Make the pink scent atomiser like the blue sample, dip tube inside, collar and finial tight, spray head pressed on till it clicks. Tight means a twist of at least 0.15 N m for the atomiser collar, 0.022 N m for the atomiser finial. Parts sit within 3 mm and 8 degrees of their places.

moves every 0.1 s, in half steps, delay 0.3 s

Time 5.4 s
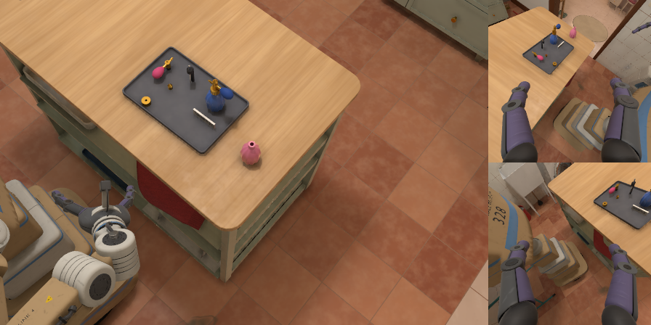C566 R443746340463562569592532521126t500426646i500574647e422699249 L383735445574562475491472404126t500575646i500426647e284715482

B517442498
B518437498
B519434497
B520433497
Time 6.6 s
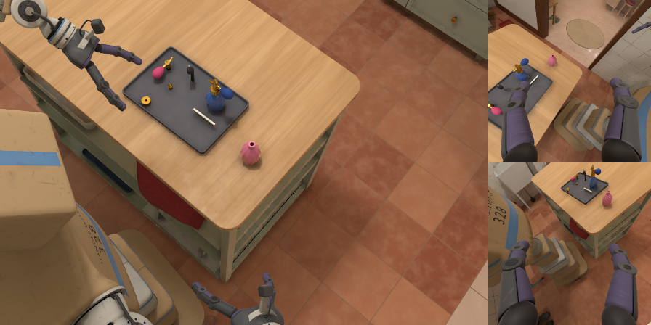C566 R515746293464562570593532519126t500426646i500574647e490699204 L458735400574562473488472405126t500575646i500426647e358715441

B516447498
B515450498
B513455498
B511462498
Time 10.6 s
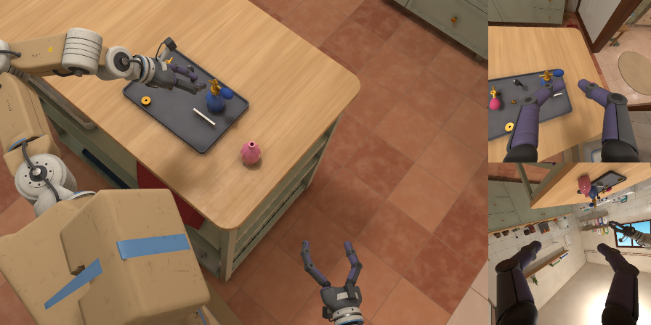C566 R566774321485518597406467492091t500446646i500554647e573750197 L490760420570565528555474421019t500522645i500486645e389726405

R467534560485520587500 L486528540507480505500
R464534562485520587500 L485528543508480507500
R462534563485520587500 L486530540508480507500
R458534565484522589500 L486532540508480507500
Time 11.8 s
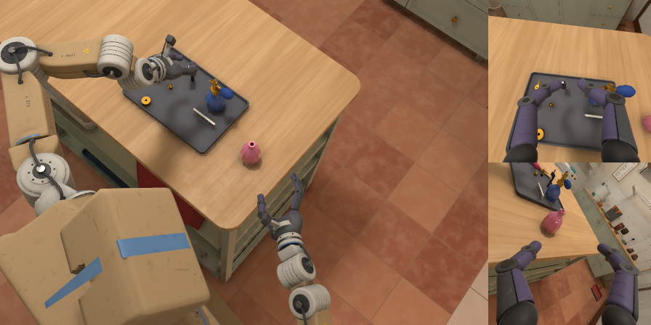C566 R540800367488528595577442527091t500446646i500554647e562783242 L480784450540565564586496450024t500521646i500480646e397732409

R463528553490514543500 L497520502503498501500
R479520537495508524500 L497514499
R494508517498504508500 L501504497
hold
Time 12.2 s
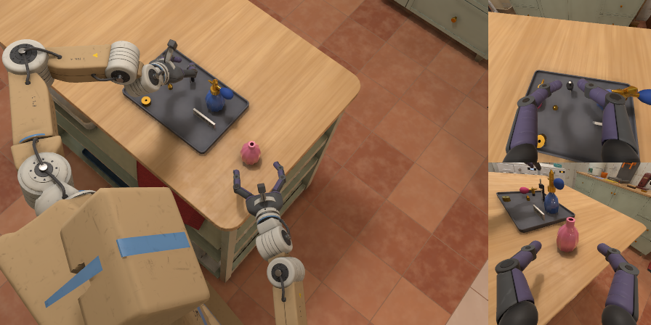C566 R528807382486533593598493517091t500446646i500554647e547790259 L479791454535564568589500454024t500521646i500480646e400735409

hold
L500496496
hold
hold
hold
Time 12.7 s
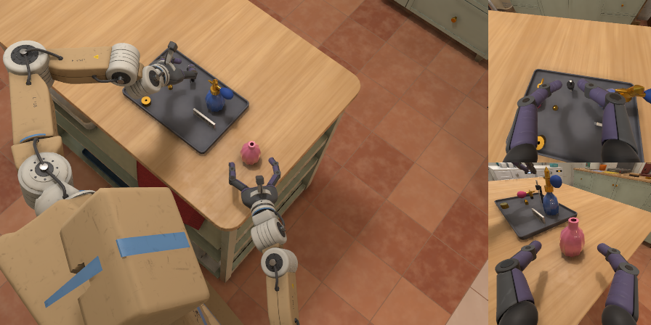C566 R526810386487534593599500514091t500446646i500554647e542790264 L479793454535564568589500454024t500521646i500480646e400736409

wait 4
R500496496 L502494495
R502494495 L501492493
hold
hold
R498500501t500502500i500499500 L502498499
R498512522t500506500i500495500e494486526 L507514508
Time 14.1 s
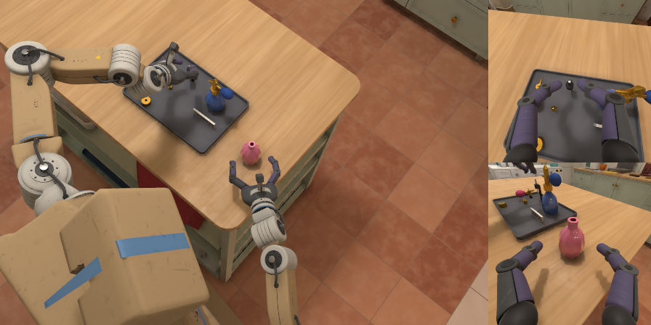C566 R527812390487534593599500514085t500449646i500551647e542789266 L480795455535565568589500454024t500521646i500480646e400736409

R497500504t500498500 L501502497
Rt500507500i500487500
R500498496t500503500i500499500
Rt500507499i500491499 Lt500494500i500505500
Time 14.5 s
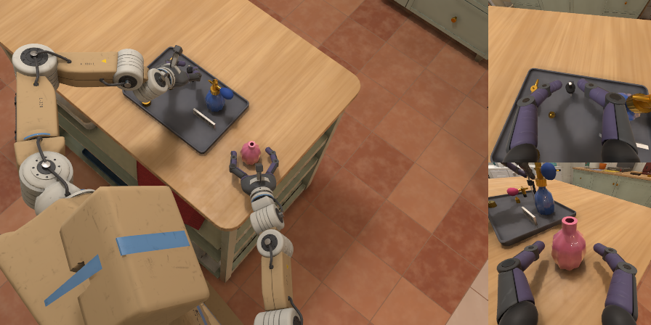C566 R527816398487534593599500514079t500451646i500547647e538784275 L481802458534564569589501455024t500521646i500480646e402739410

Rt500502500i500495500
R496496497t500502500i500495500 L500498496t500494500
Rt500505500i500495500 Lt500494500i500505500
Ri500495500 Lt500494500i500505500
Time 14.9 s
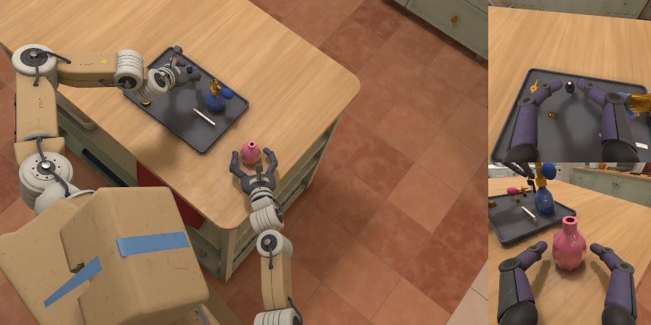C566 R527816397487534593599500513066t500456646i500540646e537784275 L481801458534564569589501455019t500518646i500482646e402739409

Rt500505500i500495500 L501498497t500494500i500505500
Rt500505500i500499500 Lt500494500i500505500
Rt500505500i500501500 Lt500499500i500505500
Rt500505500i500501500 Lt500497498i500504498
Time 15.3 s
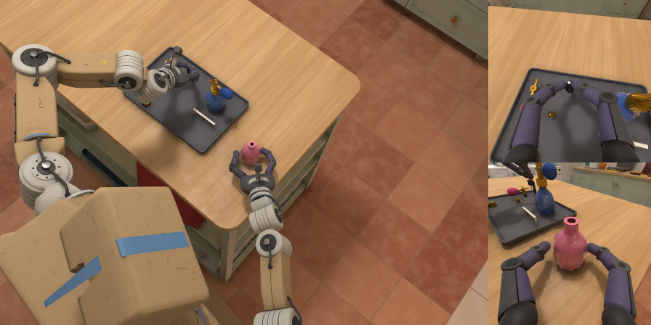C566 R526816397487534593599500513056t500461646i500534647e537784276 L481802458534564569589501455006t500510646i500488647e402739409

Rt500505500 Lt500494497i500509496
Rt500501500 Lt500490495i500512494
Rt500503499i500494499
Rt500506499i500489498 Lt500490496i500512495
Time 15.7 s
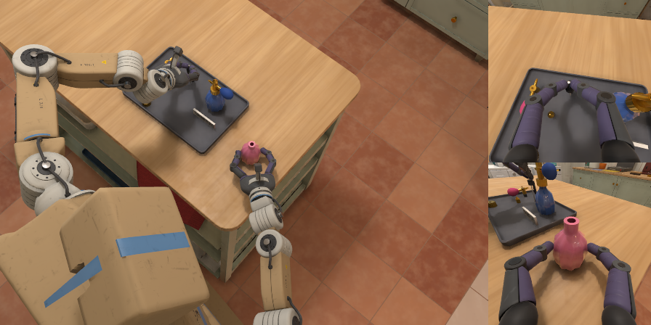C566 R526816397487534593599500513052t500467646i500535647e537784276 L481802458534564569589501455003t500509646i500490647e402739409

Rt500509498i500485497 Lt500491496
hold
Rt500510498
hold
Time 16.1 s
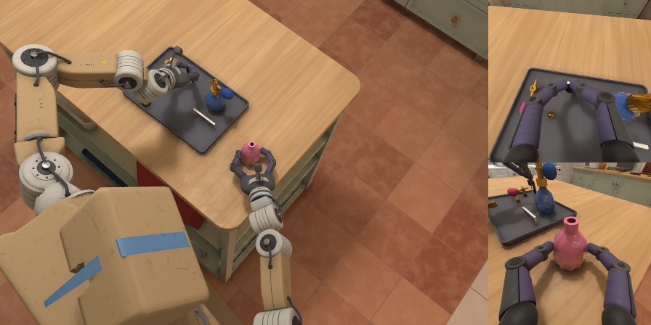C566 R526816398487534593599500513049t500467646i500533646e537784276 L482802458534564569589501455001t500507646i500490646e402739409

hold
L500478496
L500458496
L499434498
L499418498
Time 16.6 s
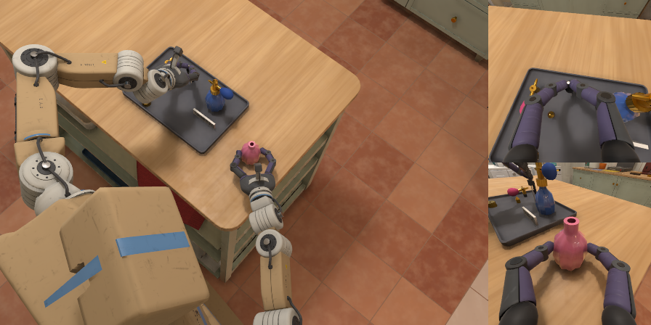C566 R526816398487534593599500513048t500468646i500533646e537784276 L481802458534564569589501455001t500507646i500490646e402739409

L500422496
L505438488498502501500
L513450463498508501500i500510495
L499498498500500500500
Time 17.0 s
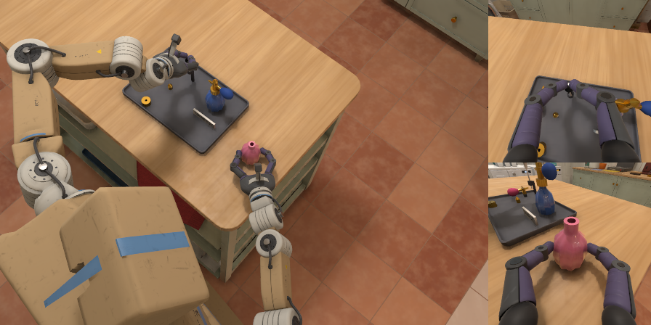C566 R526816397487534593599500513048t500468646i500533646e537784276 L481787458535564569589500455000t500505645i500492646e402735410

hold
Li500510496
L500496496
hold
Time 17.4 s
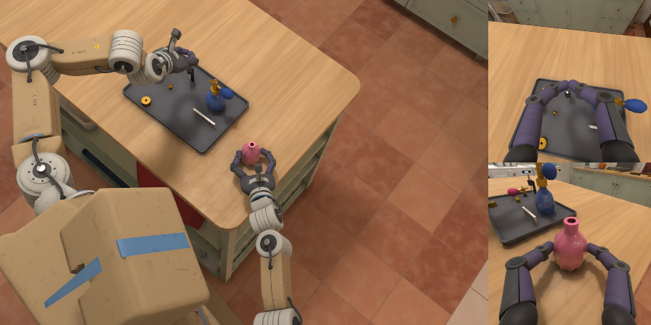C566 R526816397487534593599500513048t500468646i500533646e537784276 L482783457535564568589500454000t500505645i500493645e403733410

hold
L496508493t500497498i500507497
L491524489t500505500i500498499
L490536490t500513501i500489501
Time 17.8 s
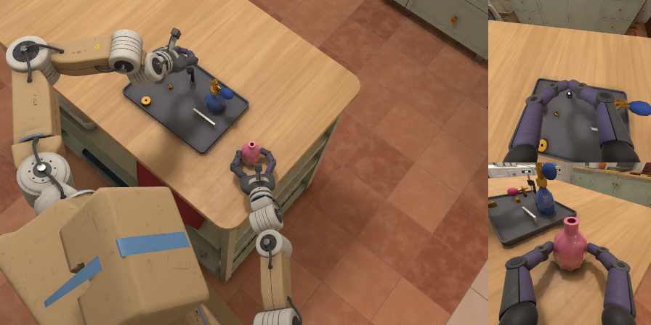C566 R526816397487534593599500513048t500468646i500533646e537784276 L482783457535564568589500454000t500505645i500493645e403733410

L493542492t500514501i500487501
L499544498500498500500
L502544503
L504540507
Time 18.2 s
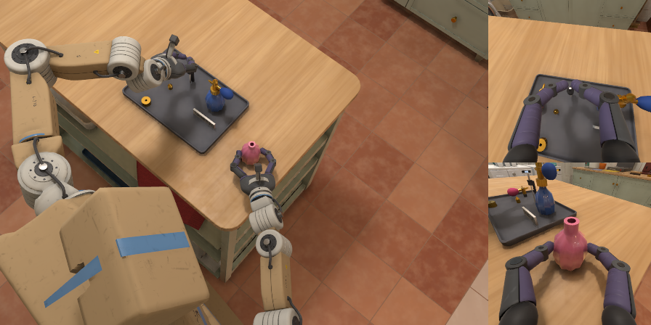C566 R526816397487534593599500513048t500468646i500533646e537784276 L480790456535564568589500454009t500513645i500488646e401735410

L504534507
L504520503
hold
hold
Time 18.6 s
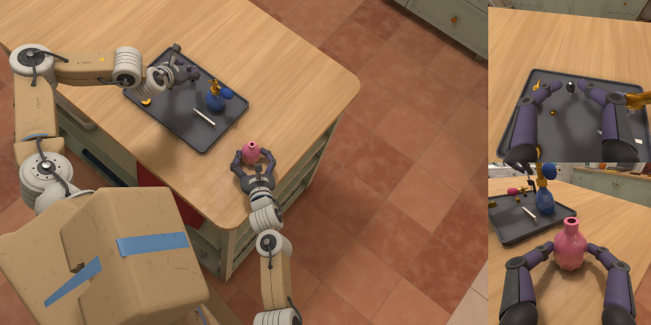C566 R526816397487534593599500513048t500468646i500533646e537784276 L481800458534564568589500455024t500520646i500480646e401739409

hold
L501496497t500498500i500502500
L503496496t500496500i500504500
L503498496t500496500
Lt500496500i500504500
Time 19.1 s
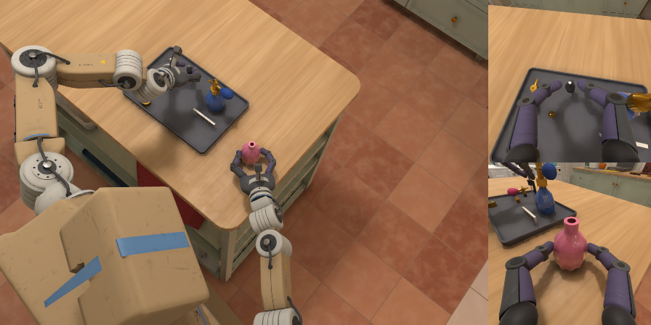C566 R526816397487534593599500513048t500468646i500533646e537784276 L481802458534564568589500455024t500520646i500480646e402740409

Lt500496500i500504500
L500496496t500496500i500504500
Lt500496500i500504500
Lt500496500i500504500
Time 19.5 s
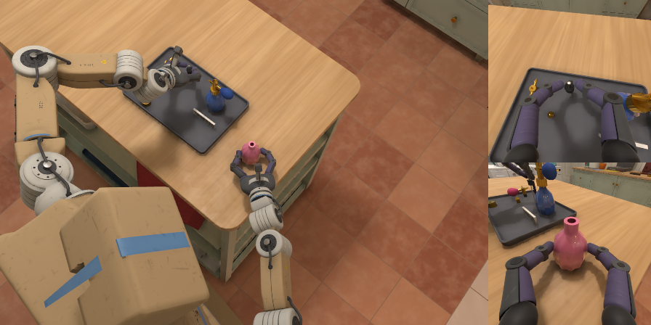C566 R526816397487534593599500513048t500468646i500533646e537784276 L482802458534564568589500455017t500517646i500483646e402740409

Lt500496500i500504500
Lt500496500i500504500
Lt500501500i500501500
Lt500497498i500506497
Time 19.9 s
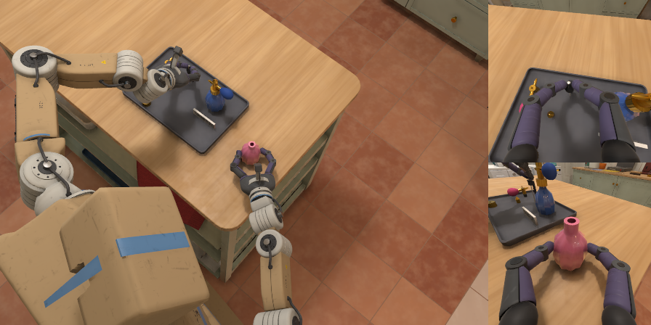C566 R526816397487534593599500513048t500468646i500533646e537784276 L482802458534564568589500455007t500512646i500488646e402740409

Lt500493497i500511495
Lt500490496i500514494
Li500513494
hold
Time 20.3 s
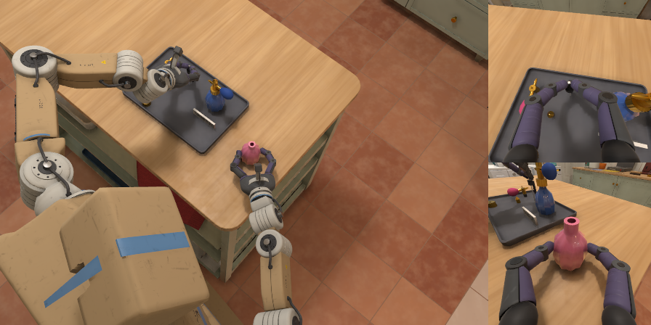C566 R526816397487534593599500513048t500468646i500533646e537784276 L482802458534564568589500455004t500510646i500490647e402740409

hold
L501482497
L501468497
L498462497
L498460497
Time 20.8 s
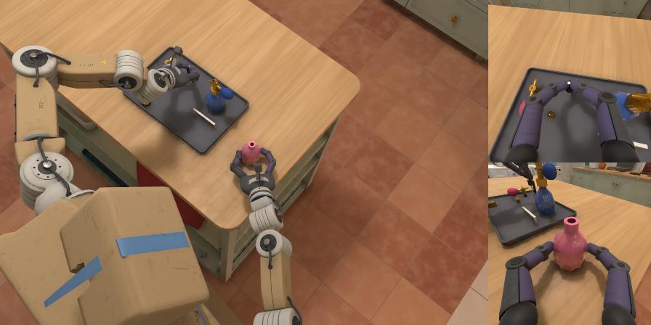C566 R526816397487534593599500513048t500468646i500533646e537784276 L482802458534564568589500455001t500508645i500491646e402740409

L501460497
L501458497
L501448497
L501440493
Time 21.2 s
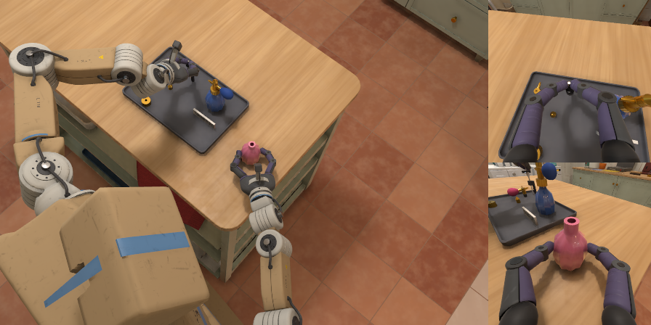C566 R526816397487534593599500513048t500468646i500533646e537784276 L481796458535564569589500455001t500508645i500491646e402738410

L507444475500504500500
L514454455500510500500
L527464430500516500500
L539470411500522500500e529478507
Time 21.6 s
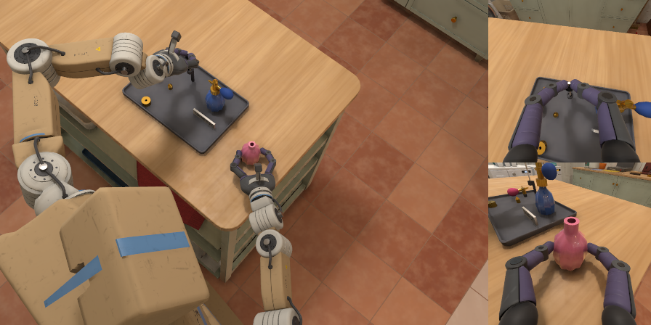C566 R526816397487534593599500513048t500468646i500533646e537784275 L482785457535564568589500455001t500508645i500491646e403734410

L549476404501528502500e535468505
L554482401499532503500e538460506
L558486403498534501500e537456504
L560490407498534501500e538470502
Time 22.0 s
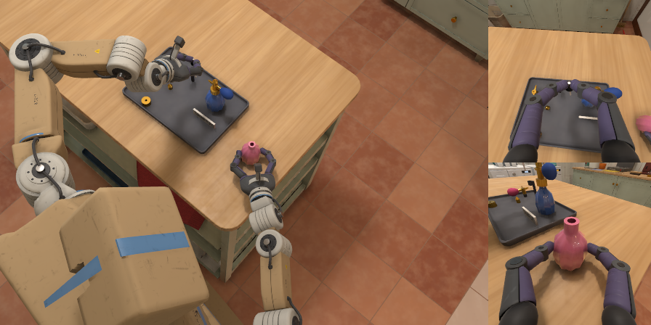C566 R526816397487534593599500513048t500468646i500533646e537784275 L487777444543563564583499445001t500508645i500491646e406731411

L563492412500534500500e542482501
L568494413500534500500
L572496416498534501500
L576500418497530499500
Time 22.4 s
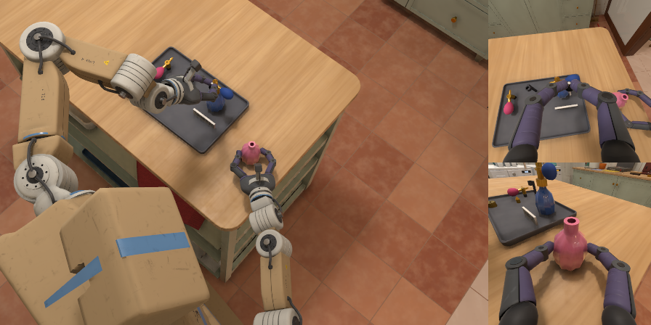C566 R526816397487534593599500513048t500468646i500533646e537784276 L500774424557564552567500426001t500508645i500491646e415722412

L570508433499524498500
L561516445500518500500
L539520467500510500500
L518522483499506498500
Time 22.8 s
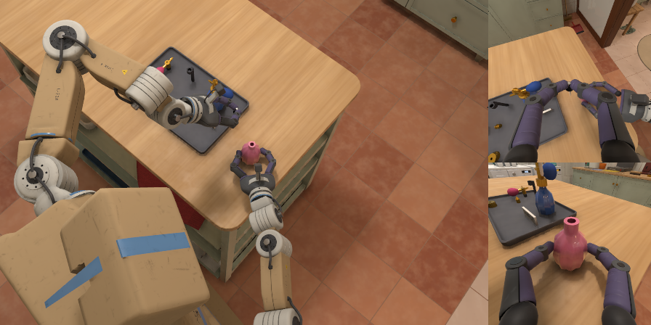C566 R526816397487534593599500513048t500468646i500533646e537784276 L516774406567564537548500412001t500508645i500491646e427721412

L502514492
L498504497
hold
hold
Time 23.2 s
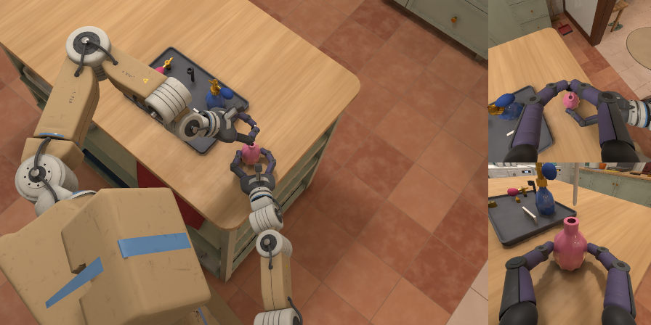C566 R526816397487534593599500513048t500468646i500533646e537784276 L526779398570564530540500408001t500508645i500491646e435725411

hold
hold
hold
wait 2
L496500497
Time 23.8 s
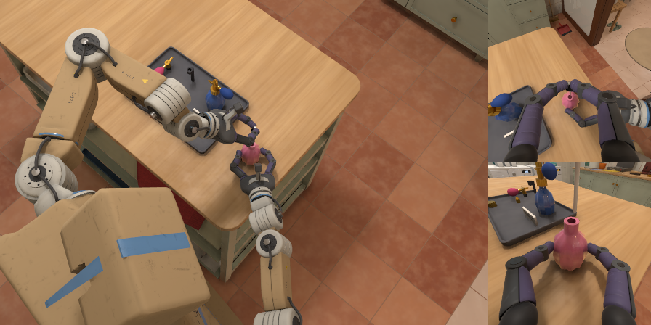C566 R526816397487534593599500513048t500468646i500533646e537784276 L525780398571564530539500408001t500508645i500491646e435726411

L495506498
L496516497
L498528497
L500536496
L500544496
L503548496
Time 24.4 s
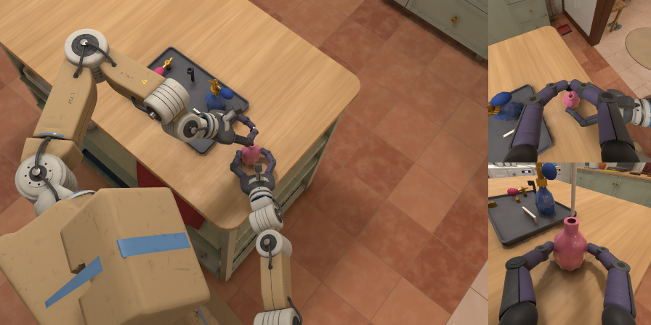C566 R526816397487534593599500513048t500468646i500533646e537784276 L525782399571564530539500408001t500508645i500491646e434728412

L503550496
L500544496
L498532497
L499516498
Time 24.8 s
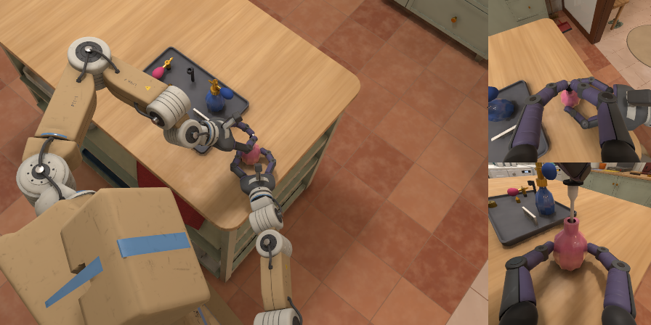C566 R526816397487534593599500513048t500468646i500533646e537784276 L525792399571564530539500408001t500508645i500491646e433735412

hold
hold
hold
hold
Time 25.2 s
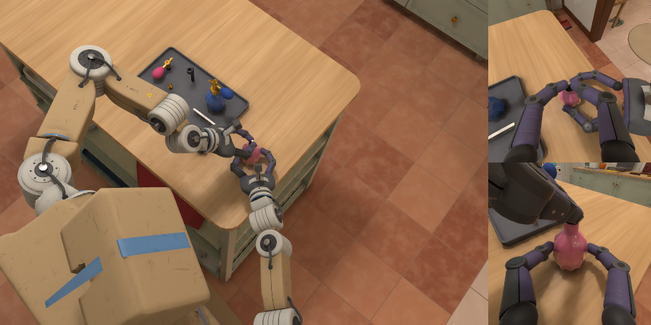C566 R526816397487534593599500513048t500468646i500533646e537784276 L525800399571564530539500408001t500508645i500491646e431741411

Rt500512497i500484497 L500498496503502501500t500493497i500509497
Rt500517495i500476494 L500494496t500498499i500503499
Ri500475493 L498482497500500500500t500501500i500499500
Rt500517495 L494468501498498501500t500503500i500497500
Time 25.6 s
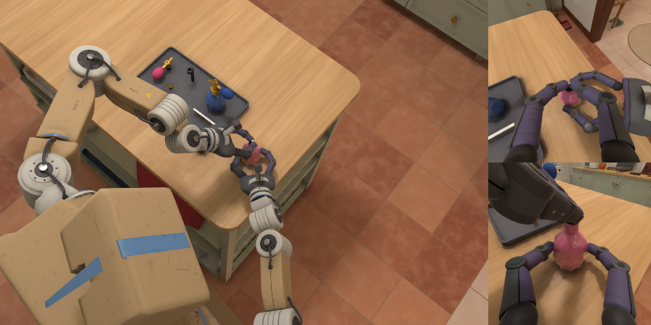C566 R526816397487534593599500513048t500468646i500533646e537784276 L525800399571564530539500408001t500508645i500491646e431741411

L473466513497494502500t500505500i500495500
L448474525496492505500t500518500i500483500
L425484538493488508500t500515500i500486500
L412492547492484511500t500510500i500490500
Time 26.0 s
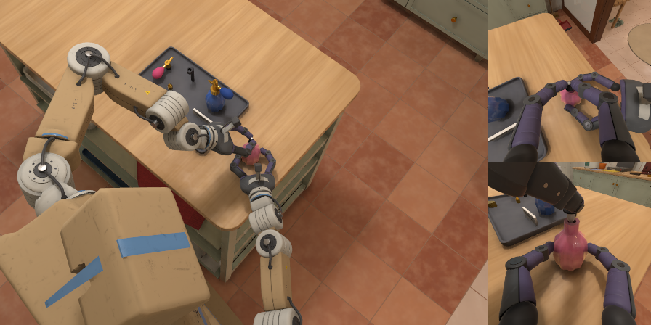C566 R526816397487534593599500513047t500469645i500533646e537784276 L524796399570564530539500408006t500511646i500489646e431739411

L407498550492482514500
L406502549490480515500
L407506548488478516500
L408508549488478516500
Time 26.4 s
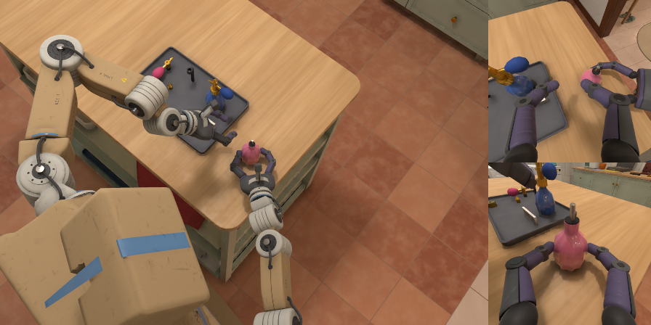C566 R526816397487534593599500513047t500469645i500533646e537784276 L507794408563570533548498412035t500526646i500475646e418734412

L410510548488478516500
L408510549488478516500
L410512548490480515500
L408516549490480515500
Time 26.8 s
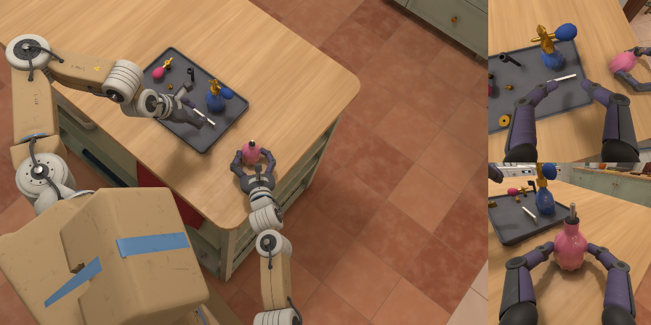C566 R526816397487534593599500513047t500469645i500533646e537784276 L489796418552578535560497420036t500526646i500474646e403731410

L410520548492480514500
L415520545493482513500
L424524540494486510500
L440528532495490507500
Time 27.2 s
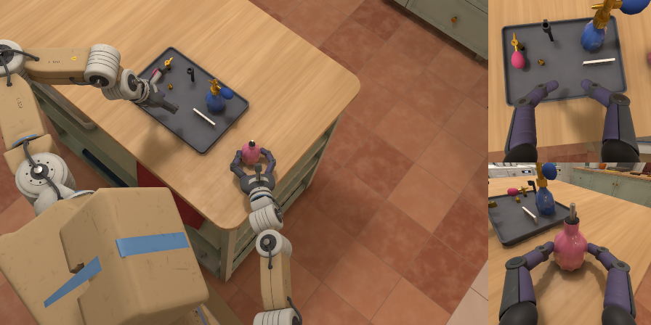C566 R526816397487534593599500513047t500469645i500533646e537784276 L468800430537586535572497431036t500526646i500474646e390731406

L462530519
L485526506499498503500
L497514499
hold
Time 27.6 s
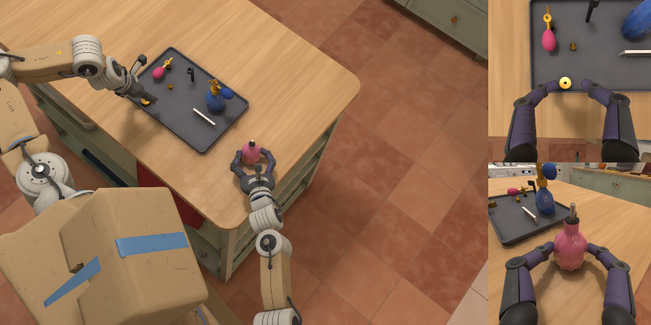C566 R526816397487534593599500513047t500469645i500533646e537784276 L452806439527590534579499439036t500526646i500474646e383731402

L500498496
hold
hold
hold
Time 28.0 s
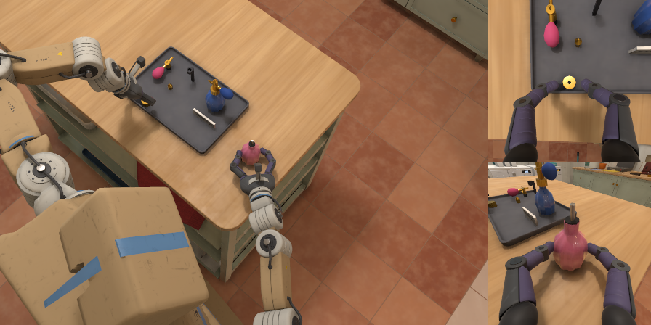C566 R526816397487534593599500513047t500469645i500533646e537784276 L450810440525591534580500440036t500526646i500474646e382732402

hold
L500512500
L502530503
L501536502
L499532498
L497518495
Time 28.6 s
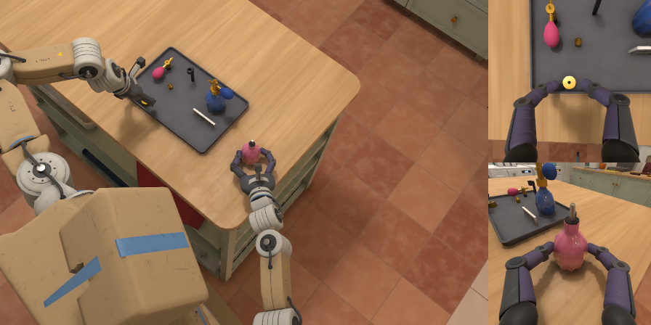C566 R526816397487534593599500513047t500469645i500533646e537784276 L450812440525591534580500440036t500526646i500474646e383732402

L500504496
hold
hold
Lt500495500i500505500
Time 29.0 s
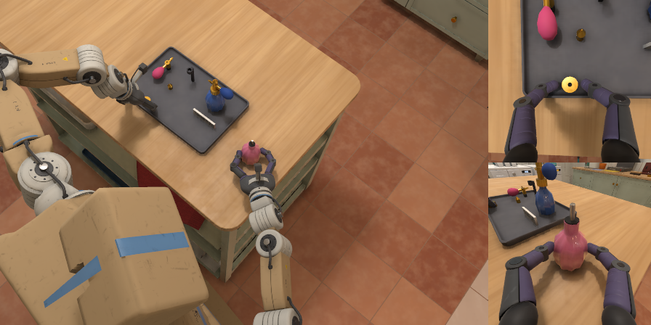C566 R526816397487534593599500513047t500469645i500533646e537784276 L450819441525591534580500440036t500526646i500474646e384734402

hold
Lt500495500
Lt500495500i500505500
Lt500495500i500505500
Lt500499500i500501500
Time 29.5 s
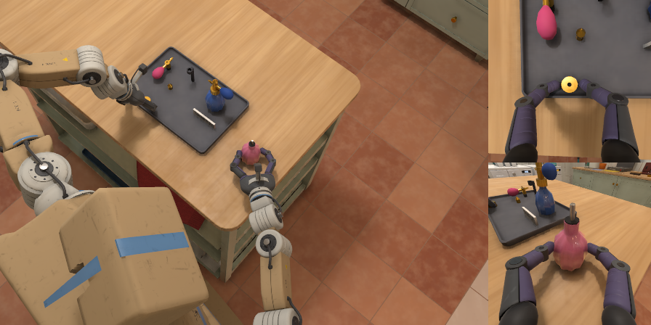C566 R526816397487534593599500513047t500469645i500533646e537784276 L450819441525591534580500440029t500523646i500477646e384734402

Lt500496498i500507497
Lt500492497i500513495
Lt500489496i500516494
hold
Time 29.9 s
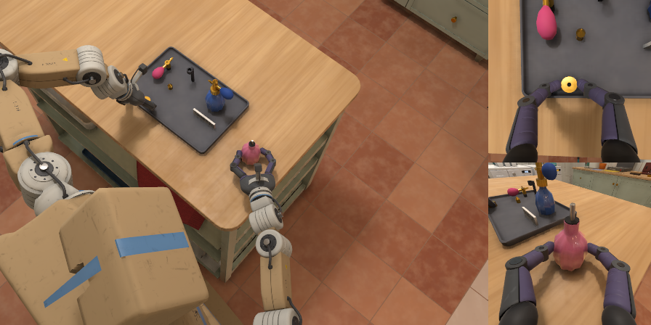C566 R526816397487534593599500513047t500469645i500533646e537784276 L450819441525591534580500440024t500520646i500479647e384734402

L501498497i500515495
hold
hold
hold
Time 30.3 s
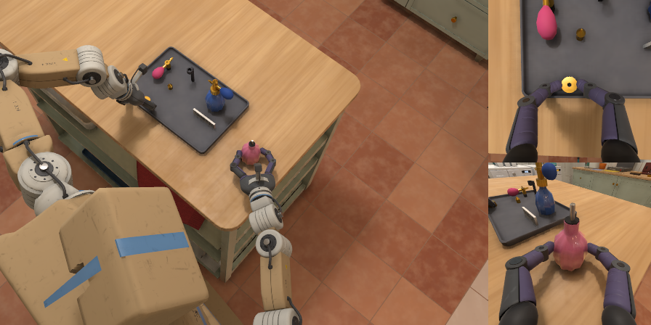C566 R526816397487534593599500513047t500469645i500533646e537784276 L450819441525591534580500440021t500519646i500481646e384734402

L500480496
L505464493
L530452481500504500500
L557448466500510500500e538488522
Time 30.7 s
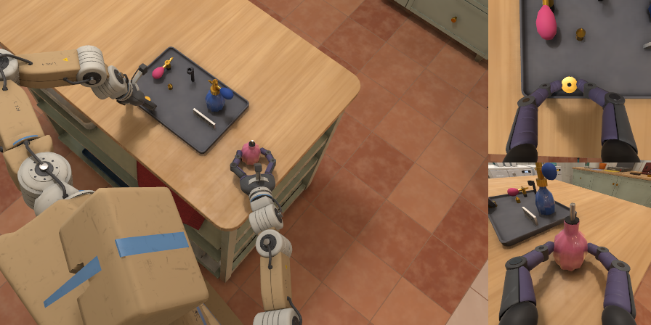C566 R526816397487534593599500513047t500469645i500533646e537784276 L450819441525591534580500440021t500519646i500481646e384734402

L576450455500514500500
L587454451500516500500
L591460446499518503500
L595462444501520502500
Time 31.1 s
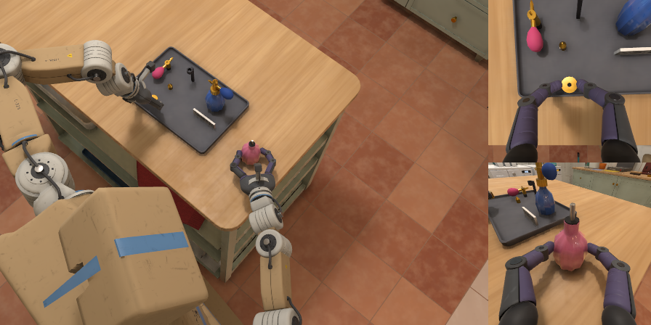C566 R526816397487534593599500513047t500469645i500533646e537784276 L456810437527591533577500437021t500519646i500481646e387732404

L595464444500522500500
Re500496504 L597466443500522500500e591476515
L597468443498522501500e592466508
L593470445500522500500e590462500
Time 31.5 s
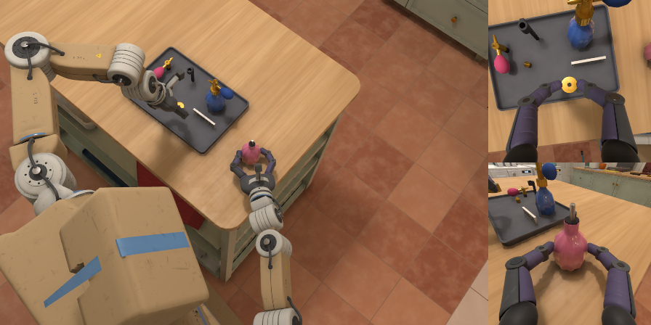C566 R526816397487534593599500513047t500469645i500533646e537784276 L478801425531590529567501426021t500519646i500481646e403730410

L595472444500522500500e588462494
L593474445500520500500
L593478445499518498500
L593482445499516498500
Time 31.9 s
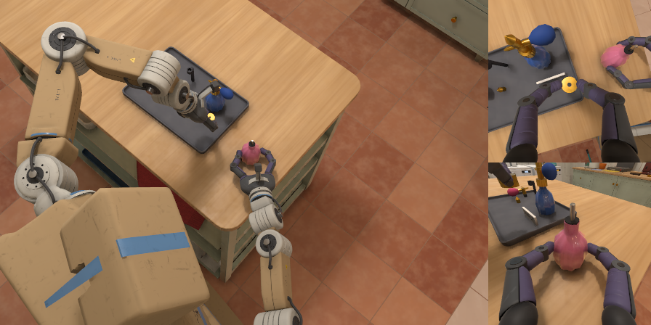C566 R526816397487534593599500513047t500469645i500533646e537784276 L497796414535591524555500417021t500519646i500481646e423723412

L576494452500512500500
L554504465502508499500
L530518481
L509526492
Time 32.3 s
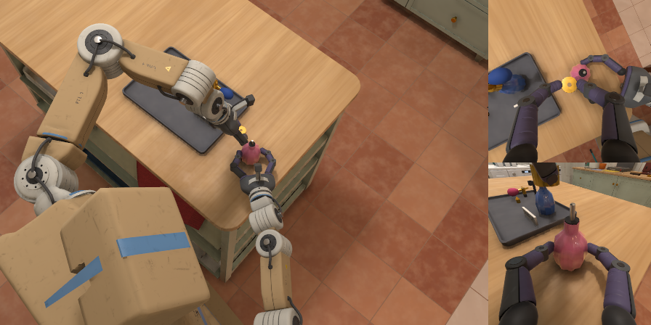C566 R526816397487534593599500513047t500469645i500533646e537784276 L520792402538591518542500409021t500519646i500481646e443718408

L500516496
L499504498
L499498498
hold
